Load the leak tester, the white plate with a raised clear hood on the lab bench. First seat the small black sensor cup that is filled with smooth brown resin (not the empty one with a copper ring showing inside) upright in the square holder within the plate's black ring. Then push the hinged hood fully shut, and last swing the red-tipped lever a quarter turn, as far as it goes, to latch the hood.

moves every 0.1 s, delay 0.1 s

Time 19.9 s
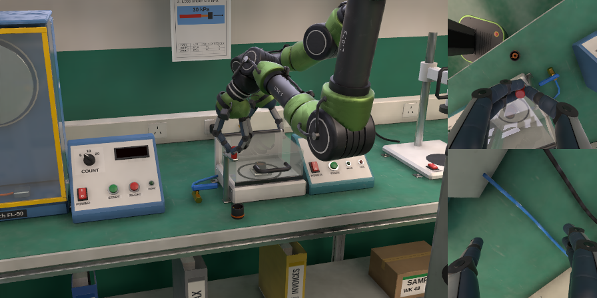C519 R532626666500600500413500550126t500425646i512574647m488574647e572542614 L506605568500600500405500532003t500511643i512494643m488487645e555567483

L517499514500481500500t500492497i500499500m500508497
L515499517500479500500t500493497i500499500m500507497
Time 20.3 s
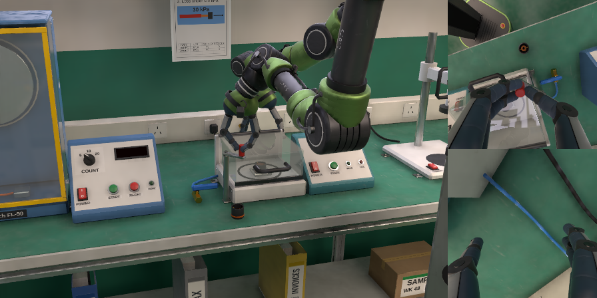C519 R532626666500600500413500550126t500425646i512574647m488574647e572542614 L510605573500600500401500510004t500511643i512491644m488488645e555566488

L505500520500480500500t500496499
L502500518500481500500t500495498i500503499m500506498
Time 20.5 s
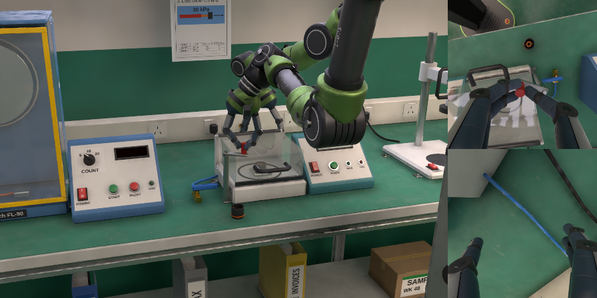C519 R532626666500600500413500550126t500425646i512574647m488574647e572542614 L512605576500600500400500497005t500511644i512490644m488488645e554565493

L500500516500484500500t500495498m500505499
L499499512500487500500m500503499
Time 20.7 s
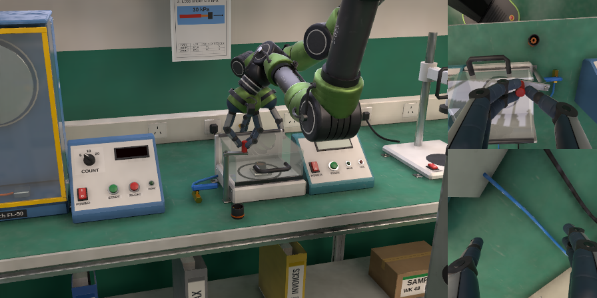C519 R532626666500600500413500550126t500425646i512574647m488574647e572542614 L512605580500600500401500485005t500512644i512490644m488489645e553563499

L498499508500491500500t500496499m500501500
L499499504501495500500i500503500
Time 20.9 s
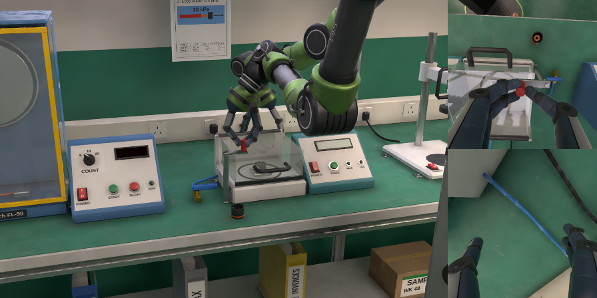C519 R532626666500600500413500550126t500425646i512574647m488574647e572542614 L512605582500600499403500476005t500512644i512489645m488490645e552561504

L499499503501498500500
Lt500497499i500503499m500499500
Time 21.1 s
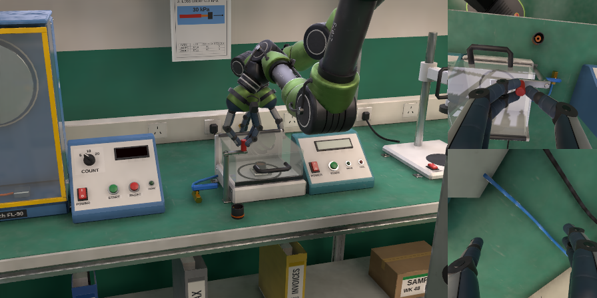C519 R532626666500600500413500550126t500425646i512574647m488574647e572542614 L512605582500600500403500474005t500512644i512489645m488490645e551561504

Lt500498499i500502499
Lt500499500i500501500m500499501
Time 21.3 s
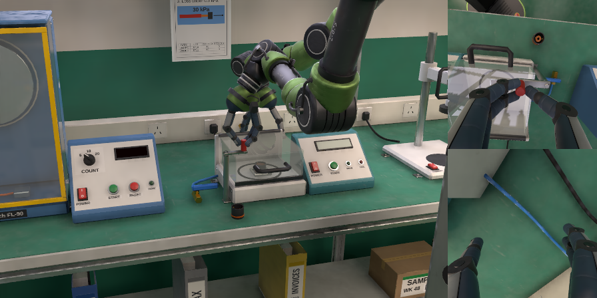C519 R532626666500600500413500550126t500425646i512574647m488574647e572542614 L512605582500600499403500474006t500512644i512489645m488489645e551561505

Li500501500
L500499501t500499500i500501500m500501500
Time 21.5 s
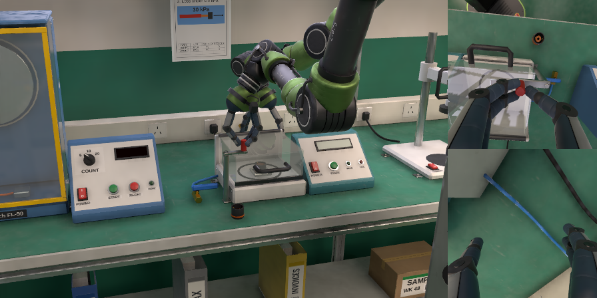C519 R532626666500600500413500550126t500425646i512574647m488574647e572542615 L512605582500600499403500474007t500512644i512488645m488488646e551561505

L501498499501500500500t500501500i500501500m500500499
L501494497t500502499i500500499m500498499
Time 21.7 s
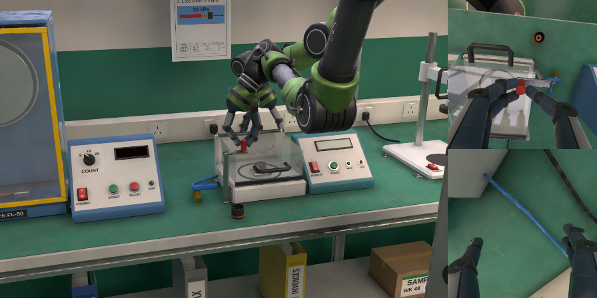C519 R532626666500600500413500550126t500425646i512574647m488574647e572542615 L512605583500600500403500474008t500513645i512486646m488489646e551561504

L501489497t500503500i500499499m500496500
L500480497t500504500i500497499m500495500
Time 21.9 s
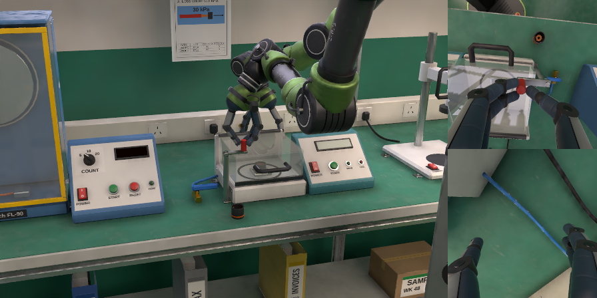C519 R532626667500600500413500550126t500425646i512574647m488574647e572542614 L512604583500600500403500474011t500515644i512485646m488487645e551561504

L501474496t500505501i500496500m500495501
L502471492t500513501i500487501m500487501
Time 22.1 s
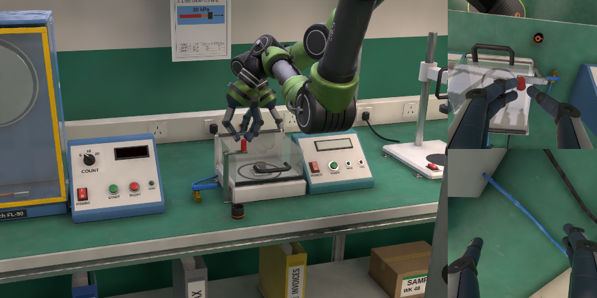C519 R532626666500600500413500550126t500425646i512574647m488574647e572542614 L512599582500600500403500474016t500517645i512484645m488484645e551561505

L505474484t500520500i500480501m500479501
L508481472t500526500i500473501m500473501
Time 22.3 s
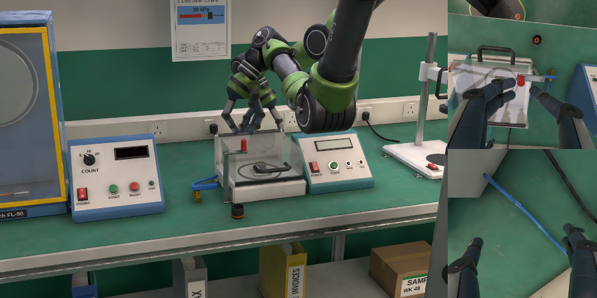C519 R532626666500600500413500550126t500425646i512574647m488574647e572542614 L512594580500600501403500474034t500527646i512475646m488475646e552561504

L510487461t500528500i500471500m500471500
L511494456t500528500i500471500m500471500
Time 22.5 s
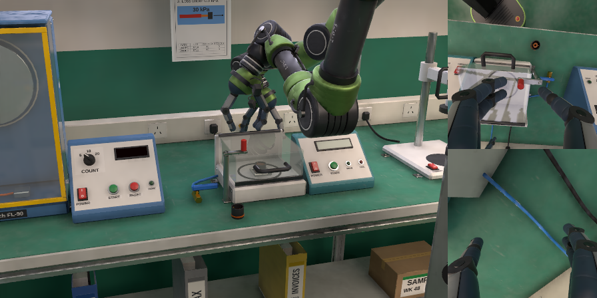C519 R532626666500600500413500550126t500425646i512574647m488574647e572542614 L514592576500600501403500474059t500539645i512462647m488463647e552562502

L512497457t500528500i500471500m500473500
L510500463t500523500i500477500m500480500
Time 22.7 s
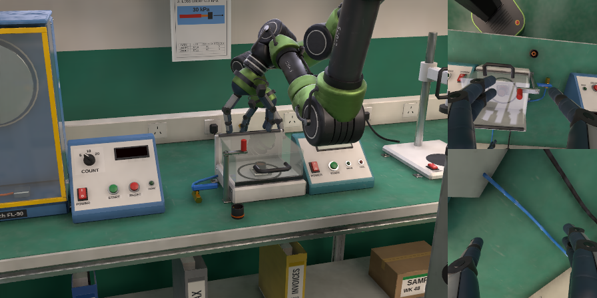C519 R532626666500600500413500550126t500425646i512574647m488574647e572542614 L516591568500600501403500474094t500556646i512445647m488445647e554564495

L508500470m500486499
L505500482i500495499m500492499
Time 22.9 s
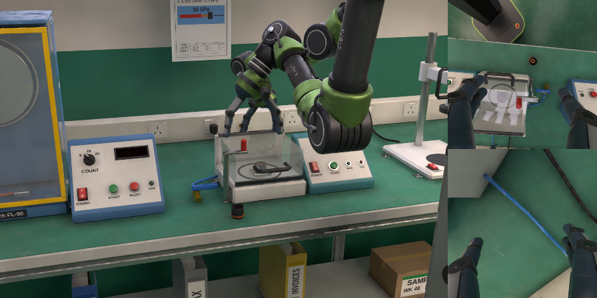C519 R532626666500600500413500550126t500425646i512574647m488574647e572542614 L518591561500600501403500474124t500572646i512428647m488432647e556566489

hold
hold
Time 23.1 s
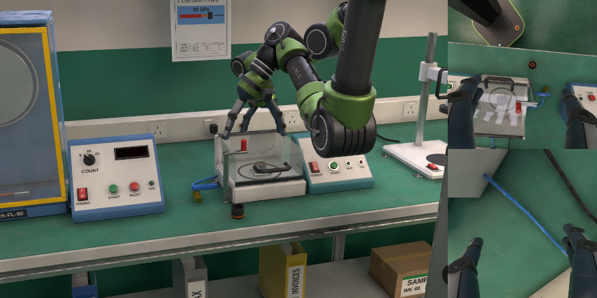C519 R532626666500600500413500550126t500425646i512574647m488574647e572542614 L518591558500600501403500474126t500575646i512426647m488427646e557566485

hold
hold
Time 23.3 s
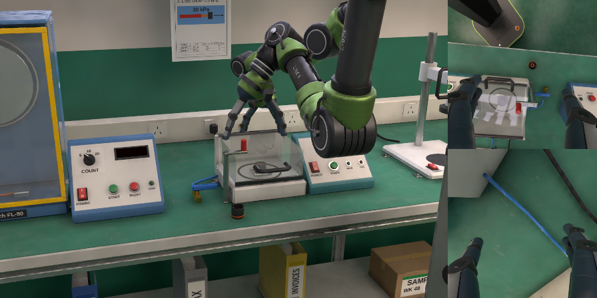C519 R532626666500600500413500550126t500425646i512574647m488574647e572542614 L518591558500600500403500474126t500575646i512426646m488426646e557567485

hold
hold
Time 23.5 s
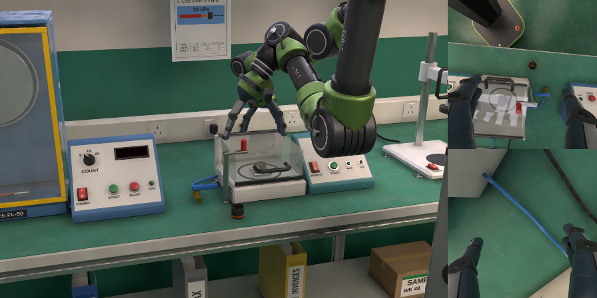C519 R532626666500600500413500550126t500425646i512574647m488574647e572542614 L518591558500600500403500474126t500575646i512426646m488426646e557567485

hold
hold
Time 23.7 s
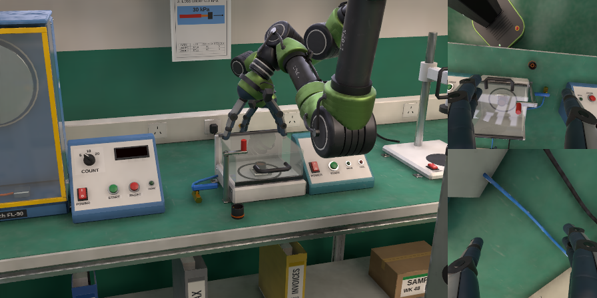C519 R532626666500600500413500550126t500425646i512574647m488574647e572542614 L518591558500600500403500474126t500575646i512426646m488426646e557567485

hold
hold
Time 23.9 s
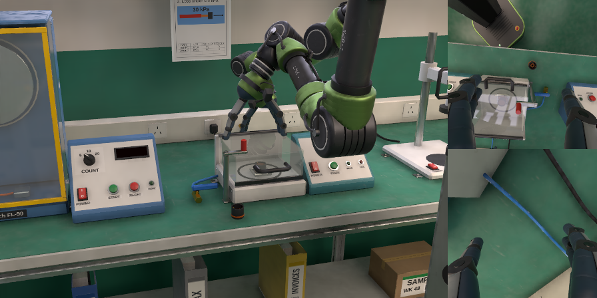C519 R532626666500600500413500550126t500425646i512574647m488574647e572542614 L518591558500600500403500474126t500575646i512426646m488426646e557567485

hold
hold
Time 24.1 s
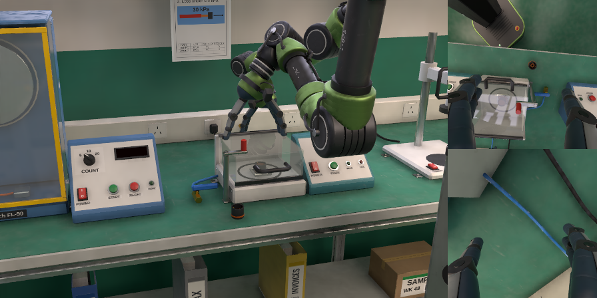C519 R532626666500600500413500550126t500425646i512574647m488574647e572542614 L518591558500600500403500474126t500575646i512426646m488426646e557567485

done
